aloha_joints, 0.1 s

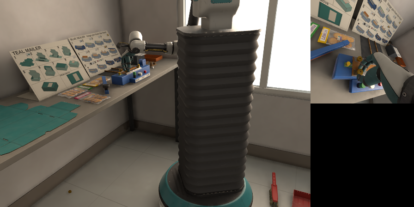R joints 1 6 96 -27 -79 63, 411 -351 865, 1 1 -100, 48 -88 0, 15, tips 16 32 124, 24 63 125, 6 62 125, -10 41 57, -22 41 51. Torso joints 459. Base. Camera 395 1231 1277, -9 -92 -38, -99 11 -5
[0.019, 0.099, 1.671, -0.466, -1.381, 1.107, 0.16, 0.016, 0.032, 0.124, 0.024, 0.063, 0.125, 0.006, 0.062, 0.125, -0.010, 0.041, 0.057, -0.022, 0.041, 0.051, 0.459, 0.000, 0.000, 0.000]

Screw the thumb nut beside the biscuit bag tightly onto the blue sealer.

[0.173, 0.039, 1.477, -0.611, -1.639, 1.526, 0.01, 0.016, 0.034, 0.124, 0.024, 0.062, 0.125, 0.006, 0.061, 0.125, -0.011, 0.043, 0.057, -0.021, 0.042, 0.051, 0.459, 0.000, 0.000, 0.000]
